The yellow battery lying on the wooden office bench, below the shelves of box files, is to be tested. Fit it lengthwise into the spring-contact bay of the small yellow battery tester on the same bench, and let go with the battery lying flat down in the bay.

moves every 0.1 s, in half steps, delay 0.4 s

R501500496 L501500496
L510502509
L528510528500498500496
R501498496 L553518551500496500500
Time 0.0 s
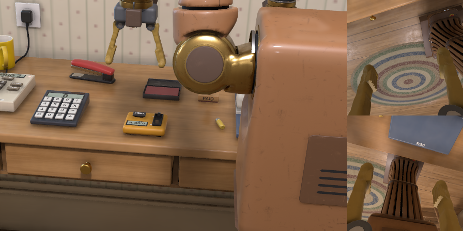C525 R565621574500600499600500491100e634557542 L484615548500600499600500493100e509507495

L574528571500492500491
R501498496 L587536583500490500500
L594544589502490501488
L596550590502488499500
L596558590502486499485
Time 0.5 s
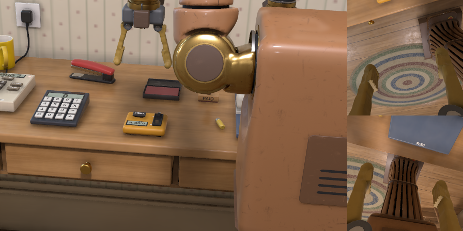C525 R565622574500600499600500491100e634557542 L490617554500600498600500494093e511508499

L594564589502486499500
L595568587501486498484
L593574587501484498500
L591580586502484499485
L587586583502484499500
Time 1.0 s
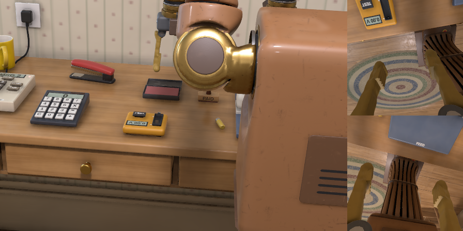C525 R565621574500600499600500491100e635557542 L506625570499600498600501501066e521515515

L585592578502484499492
L578598573502484499500
L572606565502484499500
L561606551502486499500
L547602535502490499500
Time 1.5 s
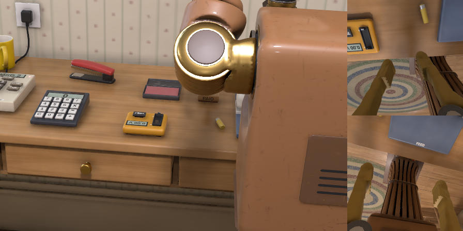C525 R565622574500600499600500491100e635557542 L526642590500600498599501513035e532529533

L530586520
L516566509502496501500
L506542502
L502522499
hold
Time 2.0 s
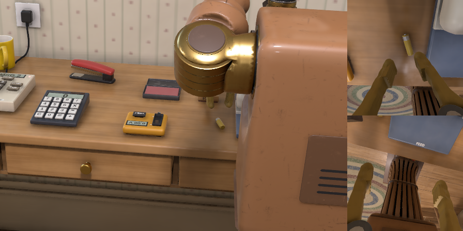C525 R565622574500600499600500491100e635557542 L538662601500600498598500522032e540549545

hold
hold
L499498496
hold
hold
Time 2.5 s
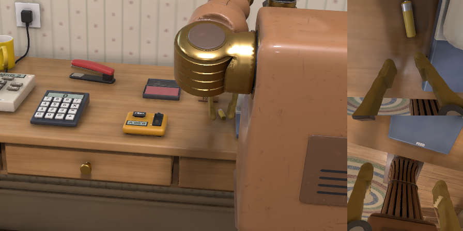C525 R565621574500600499600500491100e635557542 L540670602500600498597501523032e541557548

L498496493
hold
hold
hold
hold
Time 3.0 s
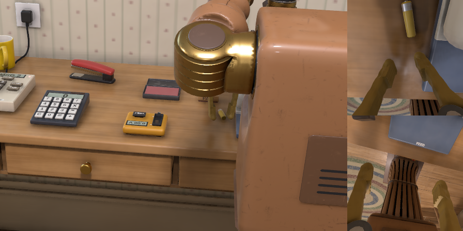C525 R565622574500600499600500491100e635557542 L540670602500600498597501523032e541557548

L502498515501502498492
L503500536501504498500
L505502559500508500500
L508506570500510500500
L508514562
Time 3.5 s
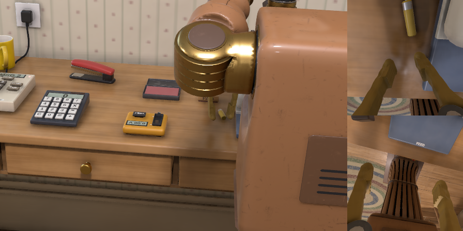C525 R565622574500600499600500491100e635557542 L539670602500600498597501523032e541557548

L505522543
L501526521
L500524506
L501516498
L499508496
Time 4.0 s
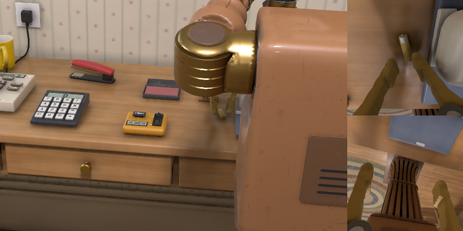C525 R565622574500600499600500491100e635557542 L541671614500600498598500518024e539566552

L499504496
L500500494
hold
hold
hold
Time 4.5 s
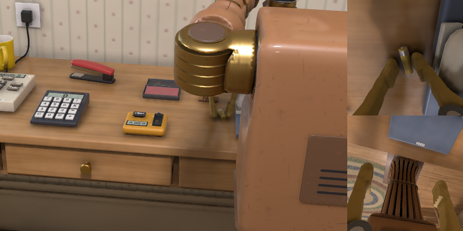C525 R565621574500600499600500491100e635557542 L541675617500600498598500518024e538573554

L500498494500502500482
hold
hold
hold
L500496494
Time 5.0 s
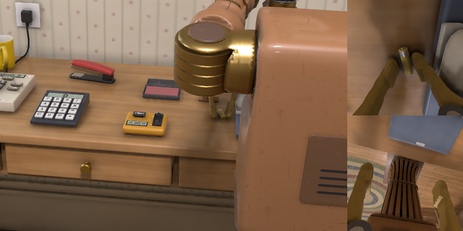C525 R565622574500600499600500491100e635557542 L541676617500600498598500518024e538573554

hold
hold
hold
hold
L501496496
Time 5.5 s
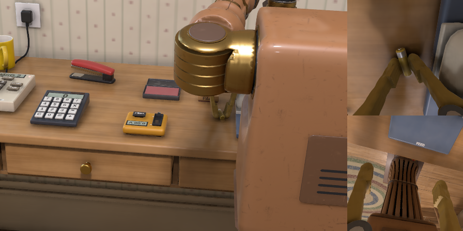C525 R565622574500600499600500491100e635557542 L541676617500600498599501517013e538573554

hold
hold
hold
hold
L500478494
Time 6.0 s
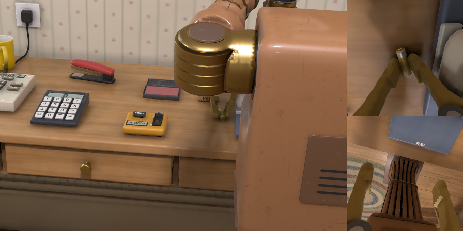C525 R565622574500600499600500491100e635557542 L541676617500600498599501517013e538573554

L496456493
L479428486502504499500
L457412474501508498500e483454493
L426422458498514499500e466448495
L401442443492518498500e449458499
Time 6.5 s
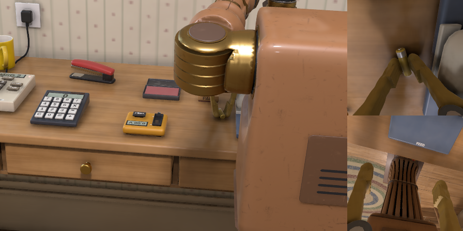C525 R565622574500600499600500491100e635557542 L541674617500600498599500517013e538573554

L384466432486520498500e432478507
L375482427480520499500
L371492424473520499500
L375500425469520500500
L386506430469516500500
